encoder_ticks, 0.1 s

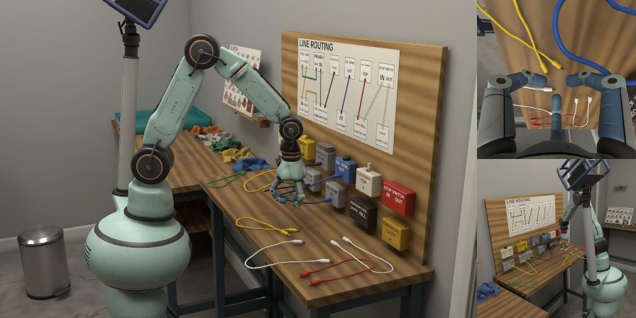R joints 22 14 117 4 41 3, 379 -159 98, 1 -1 -100, 88 -47 2, 32, tips 0 -24 132, 21 12 133, -21 12 133. Torso joints 280. Base. Camera -288 -1510 714, 33 90 -29, 94 -35 -2
2302,2208,3379,2096,2515,2082,32,0,-24,132,21,12,133,-21,12,133,280,0,0,2048

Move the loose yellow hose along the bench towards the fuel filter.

2298,2211,3368,2092,2520,1867,32,0,-24,132,21,12,133,-21,12,133,280,0,0,2048
